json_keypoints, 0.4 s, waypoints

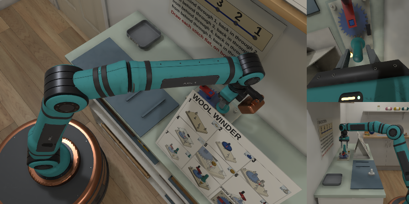R 845 -103 110, 0 1 -100, 91 42 0, 48. Base. Camera 410 -445 1001, 16 41 -90, 96 -28 4
{"arm": {"points": [845.0, -104.0, 230.4, 814.1, -117.5, 110.3, 876.2, -89.0, 110.6]}, "base": [0.0, 0.0, 0.000]}

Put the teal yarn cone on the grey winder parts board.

{"arm": {"points": [844.3, -103.1, 231.0, 828.3, -110.7, 110.9, 861.4, -95.6, 111.1]}, "base": [0.1, 0.2, 0.000]}
